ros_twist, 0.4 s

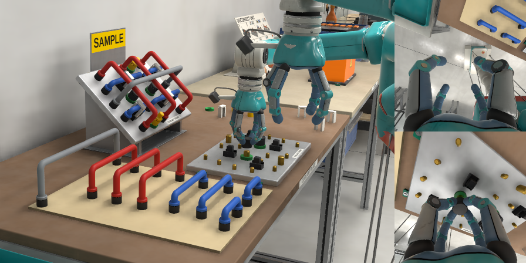R 438 -182 64, 0 0 -100, -60 -80 0, 22, tips 0 -17 122, 17 0 123, 0 18 122, -18 0 122. L 398 299 254, 0 -1 -100, 71 -71 0, 70, tips 0 42 123, 41 0 123, 0 -41 123, -41 0 123. Base. Camera 543 1217 477, 1 -96 -27, -100 -2 3

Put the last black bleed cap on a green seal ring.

right_twist: {linear: {x: 0.000, y: -0.002, z: -0.007}, angular: {x: 0.00, y: 0.00, z: 0.00}}
right_gripper: {position: 0.007}
right_thumb: {thumb_x: 0.000, thumb_y: 0.000, thumb_z: 0.000}
right_index: {index_x: 0.000, index_y: 0.000, index_z: 0.000}
right_middle: {middle_x: 0.000, middle_y: 0.000, middle_z: 0.000}
right_ring: {ring_x: 0.000, ring_y: 0.000, ring_z: 0.000}
left_twist: {linear: {x: 0.000, y: 0.000, z: 0.000}, angular: {x: 0.00, y: 0.00, z: 0.00}}
left_gripper: {position: 0.070}
left_thumb: {thumb_x: 0.000, thumb_y: 0.000, thumb_z: 0.000}
left_index: {index_x: 0.000, index_y: 0.000, index_z: 0.000}
left_middle: {middle_x: 0.000, middle_y: 0.000, middle_z: 0.000}
left_ring: {ring_x: 0.000, ring_y: 0.000, ring_z: 0.000}
cmd_vel: {linear: {x: 0.000, y: 0.000}, angular: {z: 0.000}}
